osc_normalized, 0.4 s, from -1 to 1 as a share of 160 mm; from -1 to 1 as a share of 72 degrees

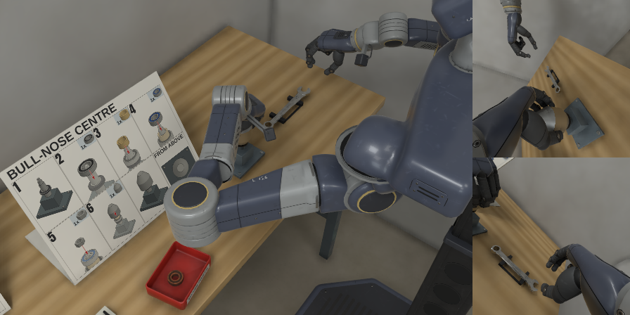R 427 -239 152, 28 -2 -96, 95 17 27, 32, tips 15 23 125, 23 70 126, 6 71 125, -10 41 66, -22 39 60. L 466 51 117, 30 1 -95, 1 100 1, 48, tips 15 -15 124, 22 -77 125, 4 -80 126, -13 -74 122, -28 -73 109. Base. Camera -100 815 1077, 41 -53 -75, -79 -61 0

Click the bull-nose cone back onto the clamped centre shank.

[0.000, 0.000, 0.000, 0.000, 0.000, 0.000, 0.34, 0.000, 0.000, 0.000, 0.000, 0.000, 0.000, 0.000, 0.000, 0.000, 0.000, 0.000, 0.000, 0.000, 0.000, 0.000, 0.000, -0.001, -0.039, 0.000, 0.000, 0.000, 0.30, 0.000, 0.000, 0.000, 0.000, 0.000, 0.000, 0.000, 0.000, 0.000, 0.000, 0.000, 0.000, 0.000, 0.000, 0.000, 0.000, 0.000, 0.000]
